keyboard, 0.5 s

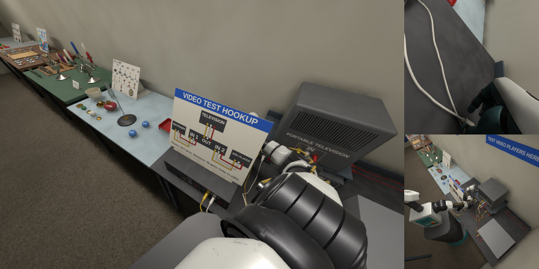R 228 639 645, 26 94 23, -63 -1 77, 9, tips 15 29 124, 15 64 126, 6 44 74, -10 40 66, -21 39 60. Base. Head -38 45. Camera 669, 1 73 69, 100 -1 0

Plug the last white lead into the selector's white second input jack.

> a2 f8 s2 e2
